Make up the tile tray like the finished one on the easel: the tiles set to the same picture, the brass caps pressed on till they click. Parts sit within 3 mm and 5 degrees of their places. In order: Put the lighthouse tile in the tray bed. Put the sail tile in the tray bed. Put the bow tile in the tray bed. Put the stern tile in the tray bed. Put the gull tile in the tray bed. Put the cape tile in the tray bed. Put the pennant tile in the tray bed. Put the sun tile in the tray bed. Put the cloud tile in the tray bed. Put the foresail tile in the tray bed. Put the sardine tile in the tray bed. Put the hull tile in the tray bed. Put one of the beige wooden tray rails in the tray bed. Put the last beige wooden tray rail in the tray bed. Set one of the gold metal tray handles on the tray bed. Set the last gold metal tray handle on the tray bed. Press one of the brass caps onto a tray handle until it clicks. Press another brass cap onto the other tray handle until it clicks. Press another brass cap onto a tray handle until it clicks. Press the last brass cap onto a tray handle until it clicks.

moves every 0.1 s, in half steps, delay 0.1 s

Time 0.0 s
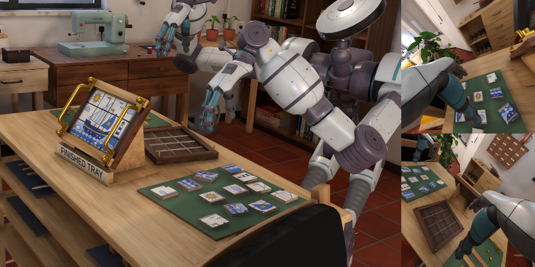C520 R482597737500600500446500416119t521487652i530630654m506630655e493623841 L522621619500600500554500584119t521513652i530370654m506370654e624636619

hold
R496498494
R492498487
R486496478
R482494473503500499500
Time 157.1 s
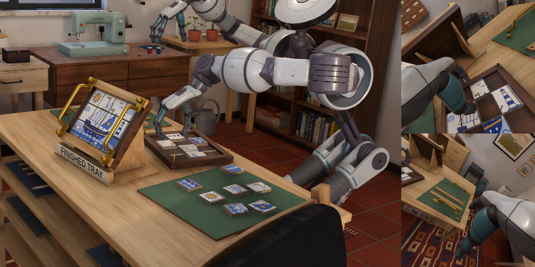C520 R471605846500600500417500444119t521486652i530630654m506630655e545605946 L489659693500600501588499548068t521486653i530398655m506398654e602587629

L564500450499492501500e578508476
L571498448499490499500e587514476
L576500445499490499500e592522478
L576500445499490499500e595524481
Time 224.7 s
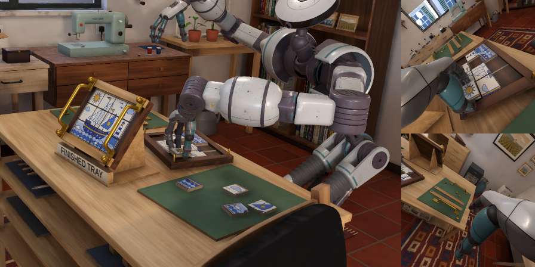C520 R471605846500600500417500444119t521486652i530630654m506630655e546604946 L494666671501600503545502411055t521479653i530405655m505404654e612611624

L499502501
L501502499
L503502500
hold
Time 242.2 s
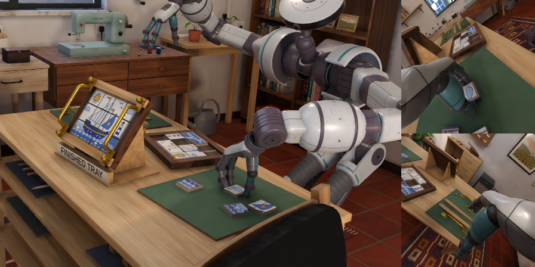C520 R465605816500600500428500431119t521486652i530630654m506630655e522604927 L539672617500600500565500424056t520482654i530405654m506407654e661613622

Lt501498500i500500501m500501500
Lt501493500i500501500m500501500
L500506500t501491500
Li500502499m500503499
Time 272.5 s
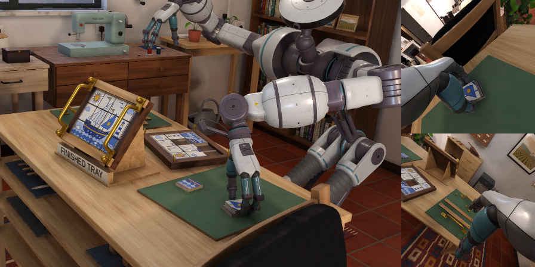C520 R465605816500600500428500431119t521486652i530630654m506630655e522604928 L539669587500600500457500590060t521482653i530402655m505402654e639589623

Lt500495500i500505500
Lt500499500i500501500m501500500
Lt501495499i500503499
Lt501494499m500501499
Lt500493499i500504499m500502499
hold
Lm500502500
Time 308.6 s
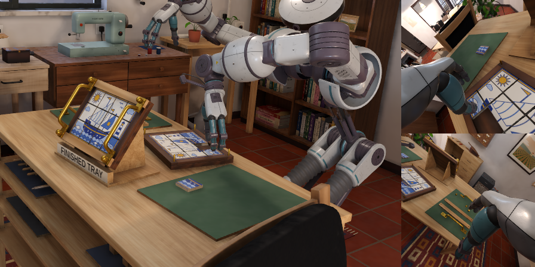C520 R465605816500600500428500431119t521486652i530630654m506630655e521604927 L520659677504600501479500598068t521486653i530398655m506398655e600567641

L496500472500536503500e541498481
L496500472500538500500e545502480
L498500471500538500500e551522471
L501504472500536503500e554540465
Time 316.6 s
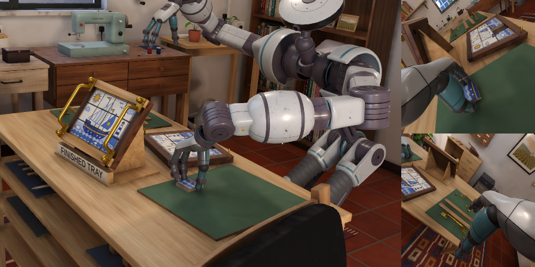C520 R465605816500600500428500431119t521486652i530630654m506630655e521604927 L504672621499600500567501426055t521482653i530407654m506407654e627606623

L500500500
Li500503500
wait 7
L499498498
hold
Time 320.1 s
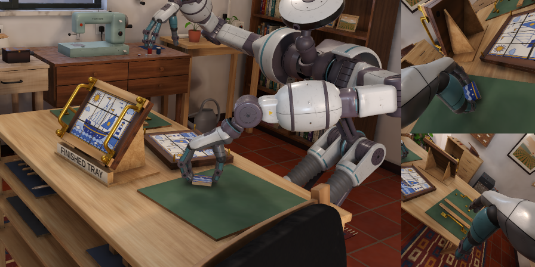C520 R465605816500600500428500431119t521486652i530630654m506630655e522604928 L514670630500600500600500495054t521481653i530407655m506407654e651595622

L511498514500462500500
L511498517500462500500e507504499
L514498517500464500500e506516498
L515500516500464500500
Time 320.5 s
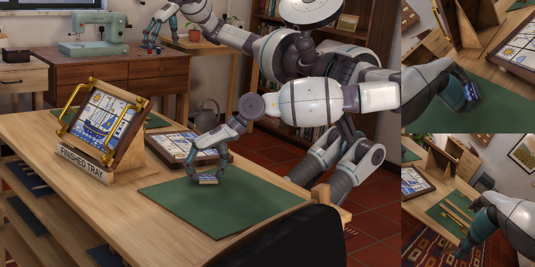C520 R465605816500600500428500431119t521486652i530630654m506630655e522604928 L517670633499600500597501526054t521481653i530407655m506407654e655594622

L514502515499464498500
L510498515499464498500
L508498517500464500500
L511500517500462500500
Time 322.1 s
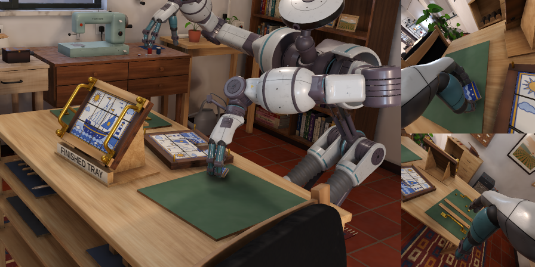C520 R465605816500600500428500431119t521486652i530630654m506630655e522604928 L526670648499600499521501598054t521481653i530407655m506407654e631590624

L506500518500470497500e462482510
L505500513500476497500e467478510
L503498510500482497500e473486508
L502496506500488497500
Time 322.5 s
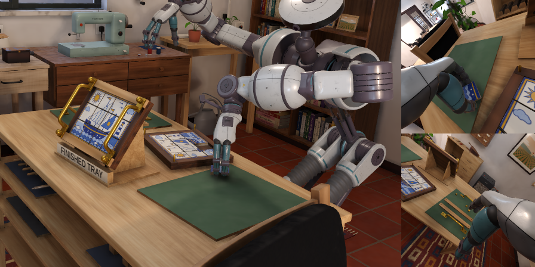C520 R465605816500600501428500431119t521486652i530630654m506630655e521604927 L527670651500600499502501600054t521481653i530407655m506407654e626588626

L502500503502492499500
L501500502
hold
L500500503499500498500
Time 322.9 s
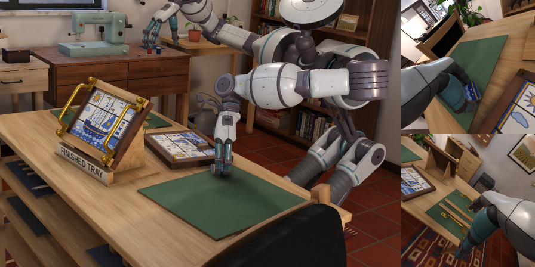C520 R465605815500600500428500431119t521486652i530630654m506630655e522604928 L527670651500600500496500600054t521481653i530407655m506407654e624587626

hold
L500500500
hold
hold
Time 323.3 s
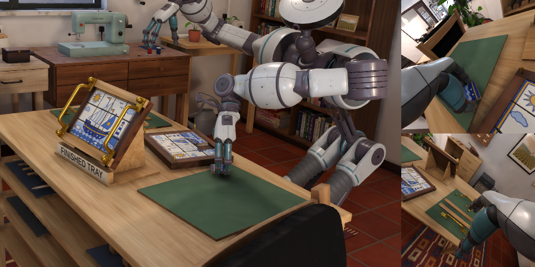C520 R465605816500600500428500431119t521486652i530630654m506630655e522604928 L527670652501600499496501600054t521481653i530407655m506407654e623587626

L500496500
L500492500
L500488500
L501486502
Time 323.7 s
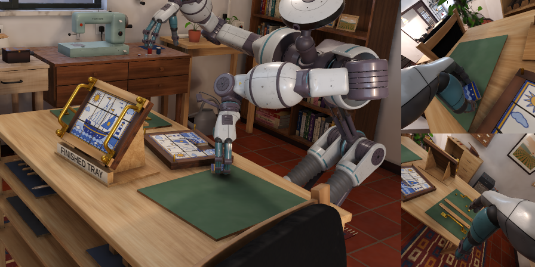C520 R465605816500600500428500431119t521486652i530630654m506630655e522604928 L527669651501600499496501600054t521481653i530407655m506407654e623587626

L500482500
L500482500
L498486504500498500500
L496490511
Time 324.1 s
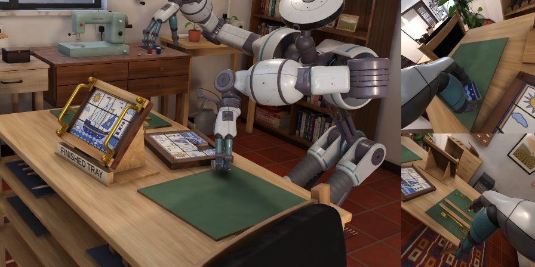C520 R465605816500600500428500431119t521486652i530630654m506630655e522604928 L527666652501600499495501600054t521481653i530407655m506407654e624585626

L491494517500498500500
L487498523500496500500
L483500531500492500500e463492511
L483500536501490502500e458490515
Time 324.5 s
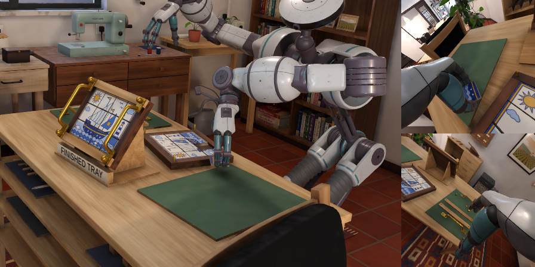C520 R465605816500600500428500431119t521486652i530630654m506630655e522604928 L526664655500600499493501600054t521481653i530407655m506407654e620585627

L479498542500488500500
L479498547498486501500
L477500556498484501500e436488525
L480502562501482502500e432466536
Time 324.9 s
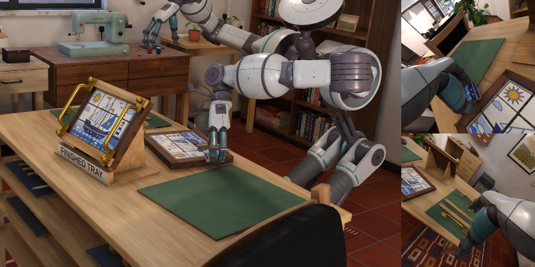C520 R465605816500600501428500431119t521486652i530630654m506630655e521604927 L521664665499600499483501599054t521481653i530407655m506407654e606583632

L482500568501480502500e431468539
L486502569500480500500e432468543
L486500567500480500500e437462546
L490498561498482501500e444472542
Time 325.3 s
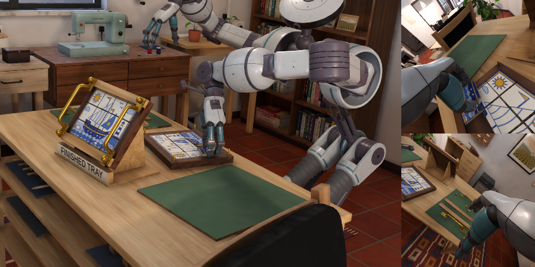C520 R465605816500600501428500431119t521486652i530630654m506630655e522604928 L517665680498600499469501595054t521481653i530407655m506407654e592575641

L493498556500484500500e453486534
L494498551501486502500e459480535
L496500544500490500500e466468537
L494496538500494500500e472472532
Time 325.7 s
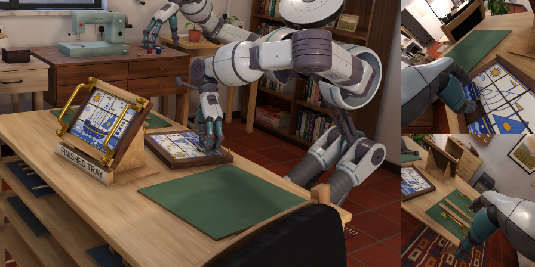C520 R465605815500600500428500431119t521486652i530630654m506630655e522604928 L515665691497600498458501591054t521481653i530407655m506407654e583570649

L496500531e480490520
L497498522
L500500516
L500500510500498500500
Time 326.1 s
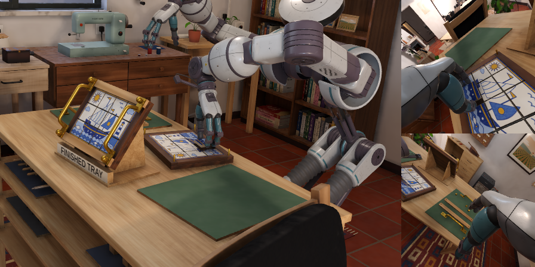C520 R465605816500600500428500431119t521486652i530630654m506630655e521604927 L515664697497600498456501590054t521481653i530407655m506407654e579569653

L499504506
L500504503
L500504500
hold
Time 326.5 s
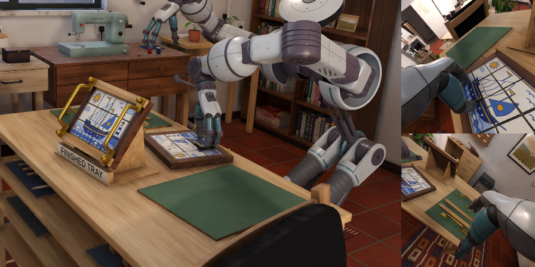C520 R465605816500600500428500431119t521486652i530630654m506630655e521604927 L515665698497600497455501589054t521481653i530407655m506407654e578569653

hold
hold
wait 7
L500502500502498499500
hold
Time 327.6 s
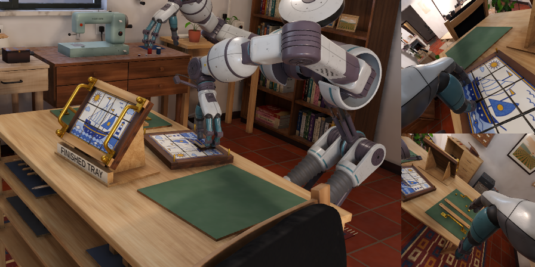C520 R465605816500600500428500431119t521486652i530630654m506630655e521604927 L515665698498600498455501589054t521481653i530407655m506407654e578569653

L500504500500500500500
L500504500
L500504500
L500504500
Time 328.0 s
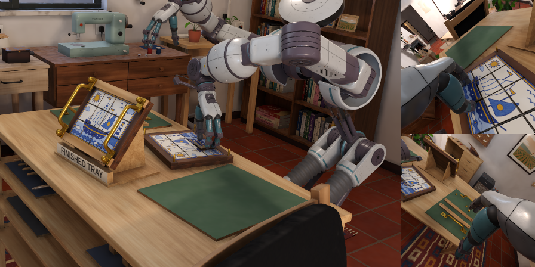C520 R465605816500600500428500431119t521486652i530630654m506630655e521604927 L515666698498600498455501589054t521481653i530407655m506407654e578570653

L500504500
hold
L500502500
hold
hold
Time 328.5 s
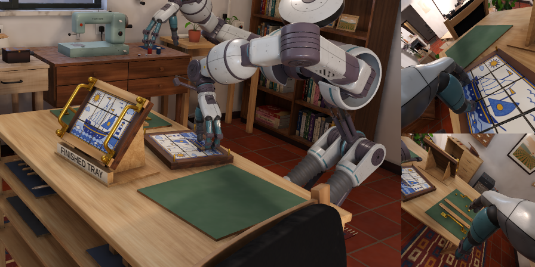C520 R465605816500600500428500431119t521486652i530630654m506630655e521604927 L515667698498600498455501589054t521481653i530407655m506407654e578570653

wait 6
Lt500497500i500502500m500501500
Lt500499500i500501500m500501500
Lt500501500i500499500m500499500
hold
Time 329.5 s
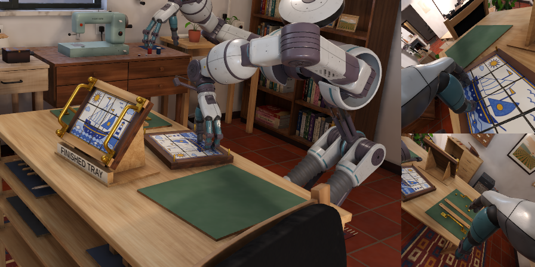C520 R465605816500600500428500431119t521486652i530630654m506630655e521604927 L515667698498600498455501589053t521480653i530408655m506407654e578570653

Lt500502500i500498500m500498500
Lt500502500i500498500m500498500
Lt500505500i500495500m500495500
Lt500505500i500493500m500494500
hold
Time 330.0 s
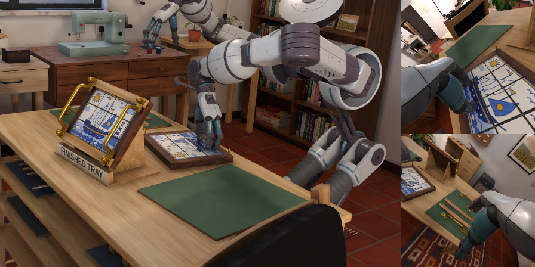C520 R465605816500600500428500431119t521486652i530630654m506630655e521604927 L515667698498600498455501589059t521483653i530404655m505404654e578570653

Lt500501500
Lt500499500
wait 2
L500496500
L500492500
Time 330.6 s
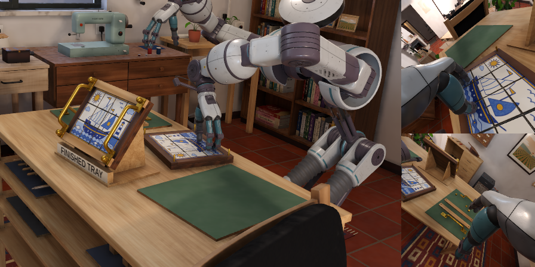C520 R465605816500600500428500431119t521486652i530630654m506630655e521604927 L515667698498600498455501589066t521485653i530399655m505399654e578570653

L500486500
L500484500
L500478500
L500472500
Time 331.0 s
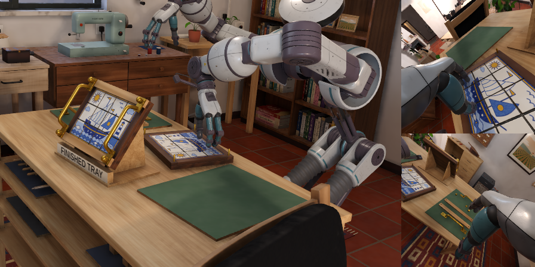C520 R465605816500600500428500431119t521486652i530630654m506630655e521604927 L515664698498600498455501589066t521485653i530399655m505399654e579569653

L502464499500504500500
L502458499500510500500e517472499
L505456493500516500500e525468496
L510458487500522500500
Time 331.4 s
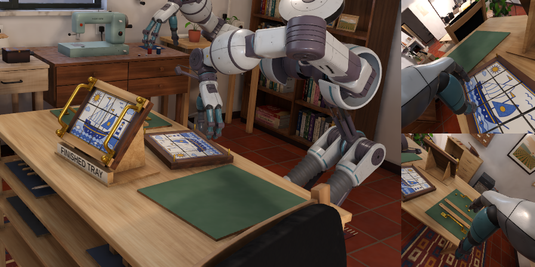C520 R465605815500600500428500431119t521486652i530630654m506630655e522604928 L515656698498600498459501591066t521485653i530399655m505399654e581565653

L518468478500528500500
L527474469502532499500
L533484461502534499500
L535490457500536500500
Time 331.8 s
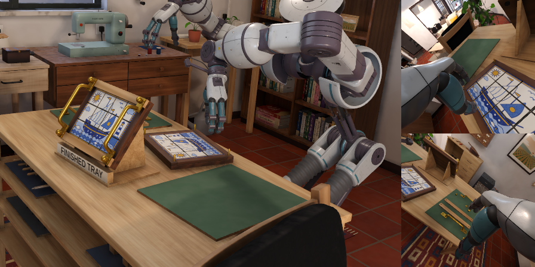C520 R465605816500600500428500431119t521486652i530630654m506630655e522604928 L520649692498600499483500599066t521485653i530399655m505399654e595561646

L538498455500536500500e585502459
L538500455500536500500e590506460
L537500456500536500500
L535500457500538500500e593536453
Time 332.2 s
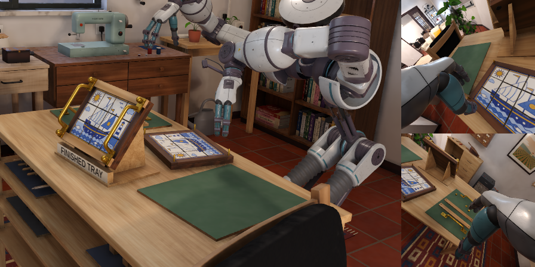C520 R465605816500600500428500431119t521486652i530630654m506630655e522604928 L528649682498600500511500599066t521485653i530399655m505399654e614563637

L536500459500538500500e597556449
L538502458500536500500e603568453
L540502456500536500500e608574459
L538498458500536500500e613574465
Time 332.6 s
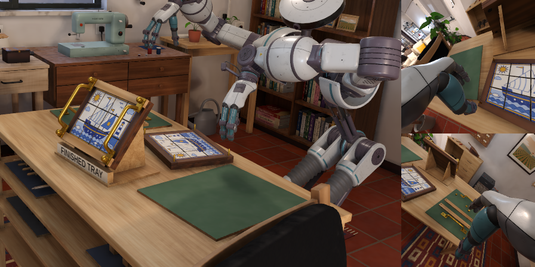C520 R465605816500600500428500431119t521486652i530630654m506630655e522604928 L536649673499600500538501593066t521485653i530399655m505399654e636576627

L538498458500536500500e613570475
L538502458500536500500e617562484
L537500456501538502500e614558497
L537500456501538502500e615562501
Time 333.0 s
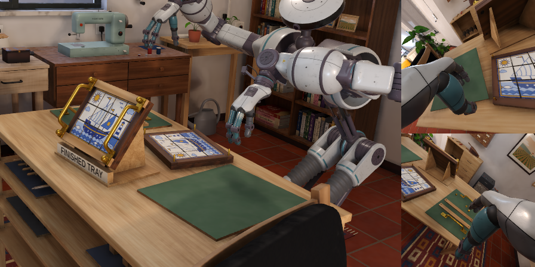C520 R465605816500600500428500431119t521486652i530630654m506630655e522604928 L544649664499600500562500579066t521485653i530399655m505399654e660590624

L537500456500536500500e607554507
L538502458502536499500e602544514
L537500456502536499500e599540519
L535496454501538502500e593534524
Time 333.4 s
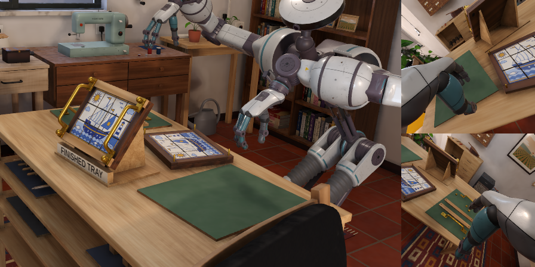C520 R465605815500600500428500431119t521486652i530630654m506630655e522604928 L552648655500600500581500559066t521485653i530399655m505399654e681599626

L538500455500538500500
L537498456500536500500
L538502458500536500500
L536498459501536502500
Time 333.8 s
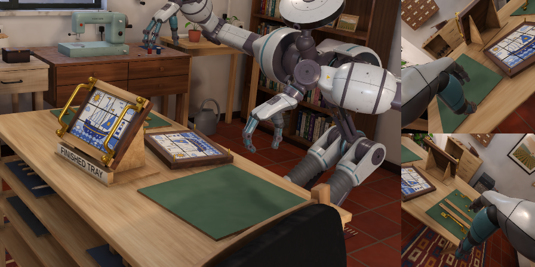C520 R465605816500600500428500431119t521486652i530630654m506630655e522604928 L560648645500600499594500534066t521485653i530399655m505399654e697606632

L535498457501534502500
L534498459500532500500
L533500461500528500500
L531500465502520499500
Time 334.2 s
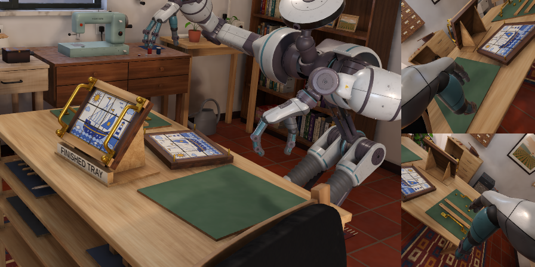C520 R465605816500600500428500431119t521486652i530630654m506630655e522604928 L568648637499600499599501511066t521485653i530399655m505399654e707610636

L525502470502512499500
L519502475500506500500
L512502483
L508502491499500498500
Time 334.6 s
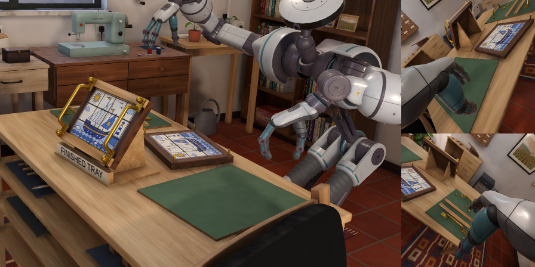C520 R465605816500600500428500431119t521486652i530630654m506630655e522604928 L572648632499600500600501505066t521485653i530399655m505399654e710611638

L505502496
hold
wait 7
Rm500499500
Ri498500500m500485501
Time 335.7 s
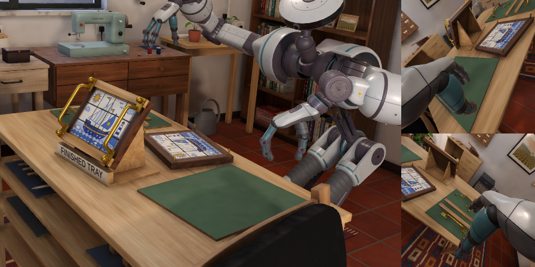C520 R465605816500600500428500431119t521486652i530630654m506630655e522604928 L573648631500600499600500505066t521485653i530399655m505399654e710611638

Ri495500500m500447484
Ri493500499m502431455
Ri494500499m503449447
Rm502480462
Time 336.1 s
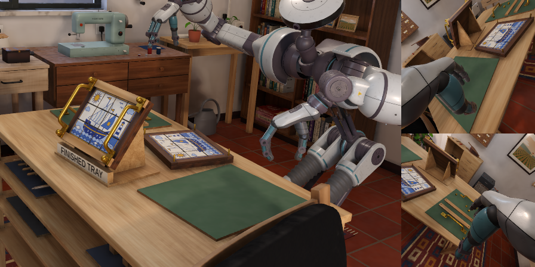C520 R465605816500600500428500431090t521486652i524629653m507564623e522604928 L573648631500600499600500505066t521485653i530399655m505399654e710611638

Rm501495485
Rm500498492
Rm500500495
hold
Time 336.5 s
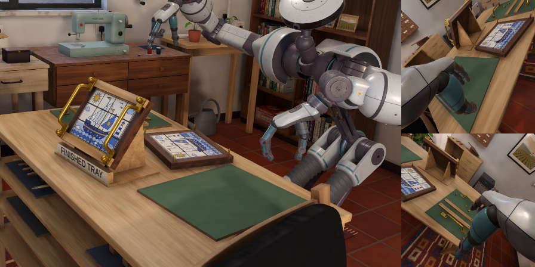C520 R465605816500600500428500431085t521486652i522629653m508554594e522604928 L573648631500600499600500505066t521485653i530399655m505399654e710611638

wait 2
R498502501
R496504501
R494504502499502498500
R494504502
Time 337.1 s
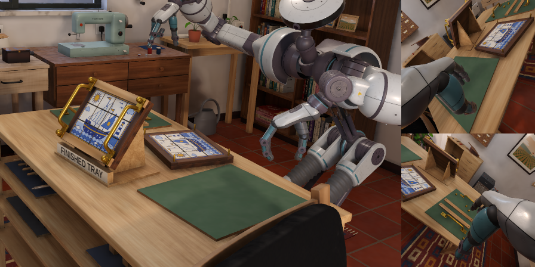C520 R465606816500600500428500431086t521486652i522629653m508555593e522604928 L573648631500600499600500505066t521485653i530399655m505399654e710611638

R494506502499502498500
R492508503497504500500
R492508503
R490508503497502500500
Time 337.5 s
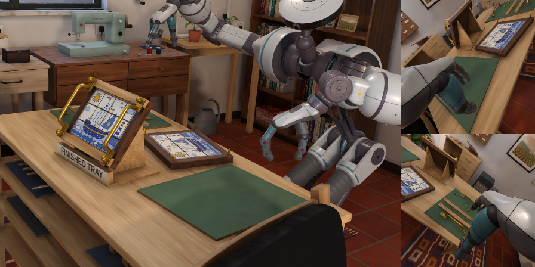C520 R463607816501600499426500432086t521486652i522629653m508555593e522606928 L573649631500600499600500505066t521485653i530399655m505399654e710611638

R490510503499504498500
R490512503498504497500
R487512503496504498500
R487512503496504498500
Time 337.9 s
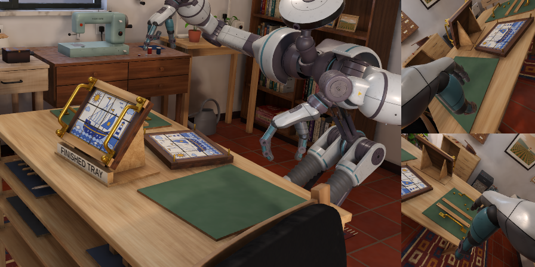C520 R461609817502600497425500434086t521486652i522629653m508555593e522607928 L573649631500600499600500505066t521485653i530399655m505399654e710611638

R487514503496504498500
R484516502497504500500e499516498 Le500498500
R484518502499504498500
R483516501496504498500
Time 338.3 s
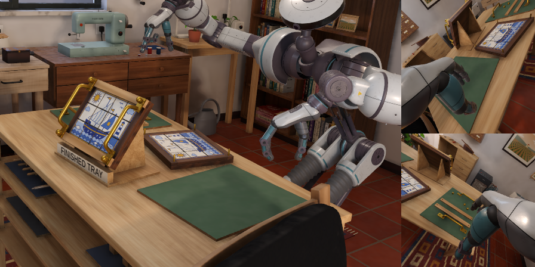C520 R458613817503600495423499436086t521486652i522629653m508555593e522610928 L573649631500600499600500505066t521485653i530399655m505399654e711612639

R484518500496504498500
R484522500496504498500
R483522498495506497500
R482524496
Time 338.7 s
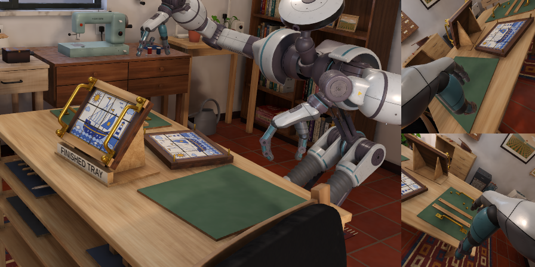C520 R455616817505600492421499438086t521486652i522629653m508555593e523611929 L573648631500600499600500505066t521485653i530399655m505399654e711611639

R482524494498504497500
R483524491495504497500
R483526491495504497500
R483526491496504498500
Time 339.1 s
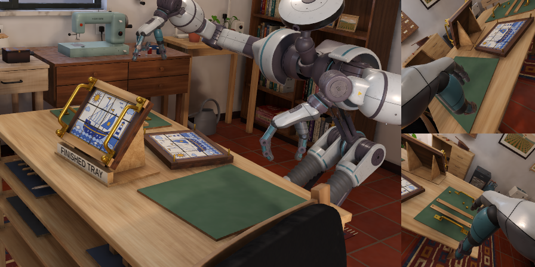C520 R451622815508599488419500441085t521486652i522629653m508555593e522611928 L573648631500600499600500505066t521485653i530399655m505399654e711611638

R483526488496504498500
R483526485496502498500e498492497
R482528484496502498500e495486497 Le499504498
R482528481496502498500e493478495
